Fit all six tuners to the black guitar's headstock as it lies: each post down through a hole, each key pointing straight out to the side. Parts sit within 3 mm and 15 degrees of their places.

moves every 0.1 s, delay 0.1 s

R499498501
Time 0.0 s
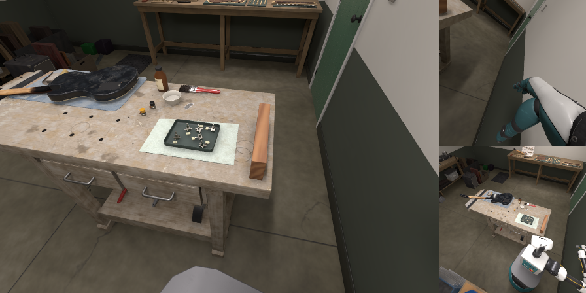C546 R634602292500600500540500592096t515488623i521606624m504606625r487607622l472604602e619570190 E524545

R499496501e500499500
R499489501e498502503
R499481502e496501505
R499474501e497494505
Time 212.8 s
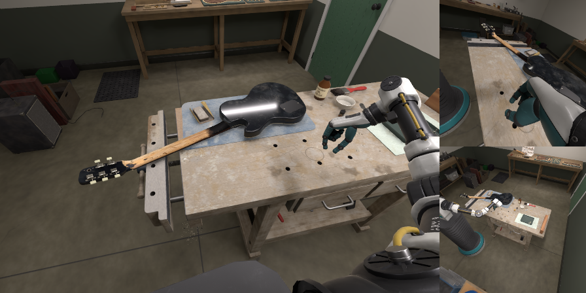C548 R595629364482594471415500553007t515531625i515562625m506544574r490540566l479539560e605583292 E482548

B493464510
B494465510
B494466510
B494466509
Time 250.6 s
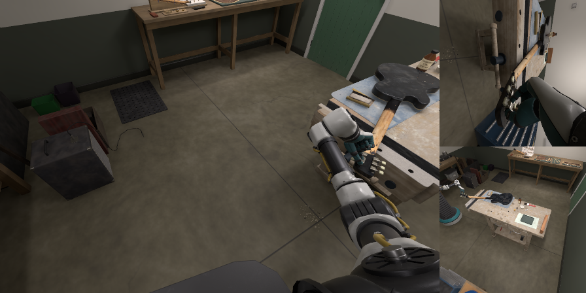C548 R629645363542574447562519576007t515531624i515562626m507544563r490543556l478542551e583608291 E482548

R500502499501501502500
hold
hold
Rt501505499i501496499
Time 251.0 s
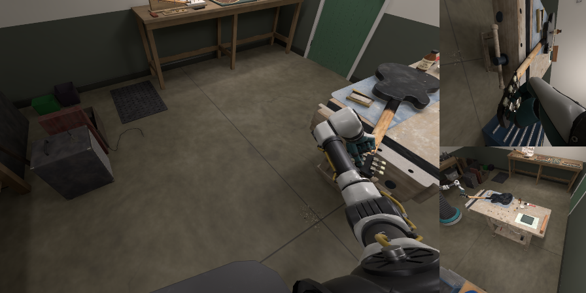C548 R629646363539576447562520575008t514530624i515562625m507544564r490543556l478542551e583608291 E482548

R500499498t500501500i500499500
Rt500498500i500502500
R499499498t500497500i499504500
Rt500497500i500503500
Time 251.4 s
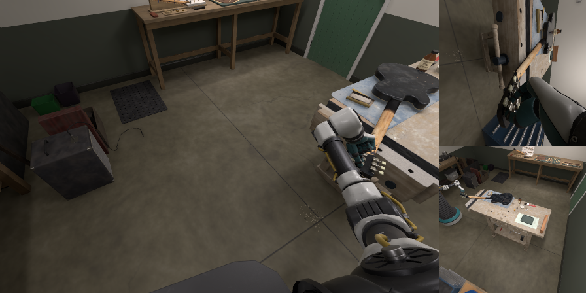C548 R629646363539576447562520575010t514528624i515563625m507544564r490543556l478542551e584608291 E482548

hold
Ri500503500
hold
R500497499i499503500
R500493500i499504501
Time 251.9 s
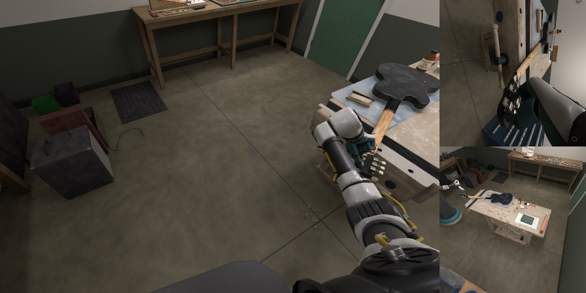C548 R629646363539576448562520575012t514527624i515564625m507544564r490543556l478542551e584608290 E482548

R501487501
R501479503t500501500
R500470506m500499503r500499502l500499502
R498459510t501500500m500500506r500498506l500499503
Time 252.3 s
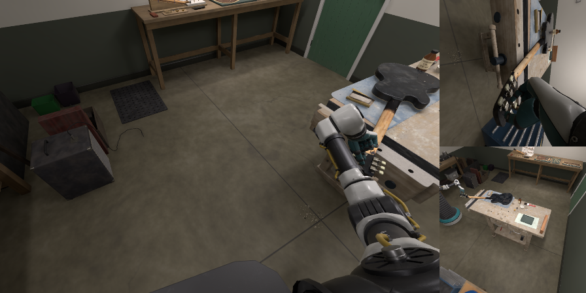C548 R629641364539576447562520575014t514527624i515568626m507544564r490543556l478542551e585605292 E482548

R495454514t501492500i501507499m500498505r500499504l501497504
R492458516t501487500i501511499m499500506r500497504l501499505
R491469514t500489500i500510500m499500505r500498504
R494483508l500500503
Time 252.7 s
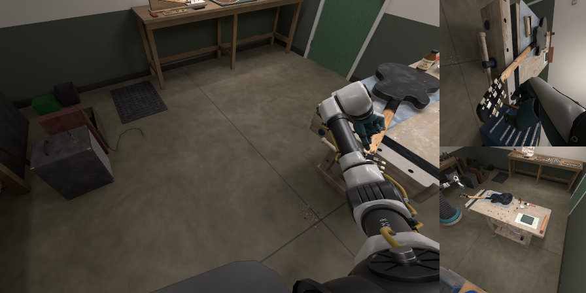C548 R628625370539576448562520576026t515518624i515576625m506543571r490540562l479539557e581600301 E482548

hold
R499498498m500500501r500500502l500500501
Rr500501502l500500501
hold
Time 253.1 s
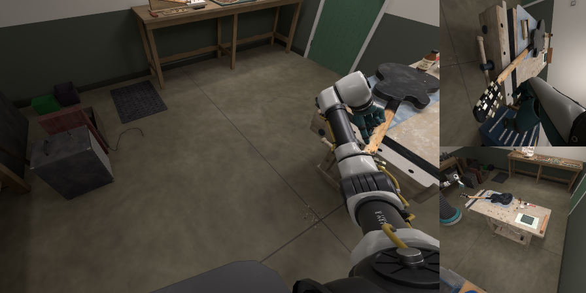C548 R627622371539576447562521575032t515514624i515579626m506543574r490539565l479539559e580599302 E482548

R499498499
hold
hold
hold
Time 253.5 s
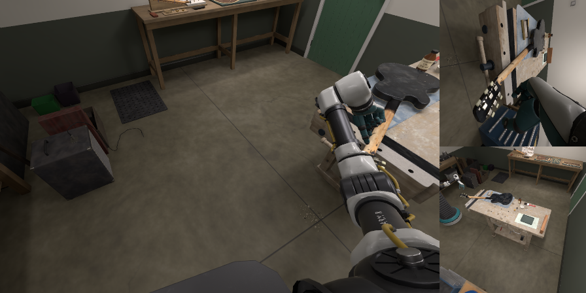C548 R627622371539576447562520575032t515514624i515579626m506543574r490540566l478539559e580599302 E482548

hold
hold
hold
hold
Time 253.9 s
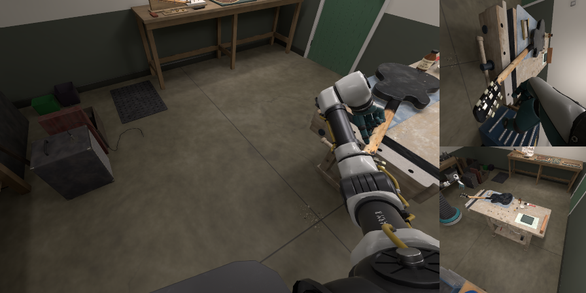C548 R627622371539576447562520575032t515514624i515579626m506543574r490540566l478539560e580599302 E482548

hold
hold
hold
hold
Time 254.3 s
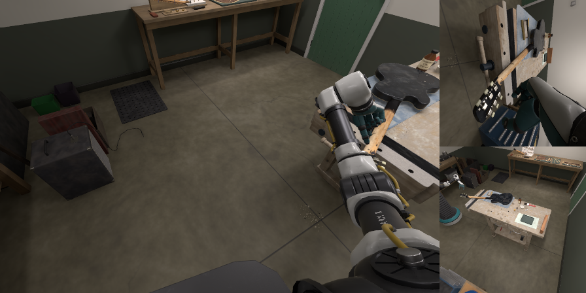C548 R627622371539576447562520575032t515514624i515579626m506543574r490540566l478539560e580599302 E482548

done
